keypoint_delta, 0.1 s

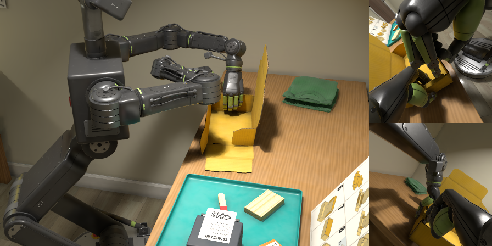R 94 792 1607, 54 83 12, 83 -55 3, 0, tips 21 44 81, 17 48 125, 6 44 75, -10 40 67, -23 39 60. L 149 863 1606, -3 98 18, 10 -18 98, 6, tips 16 -37 123, 21 -58 125, 4 -59 124, -13 -58 121, -27 -56 109. Base. Camera 1732, -1 50 86, 100 2 0

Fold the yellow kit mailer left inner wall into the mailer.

R502503500500501501500501501t501500500i500500500m500500500r500500500 L499502501502501492503498505t501493498i500505498m500501500r500501500l500500500
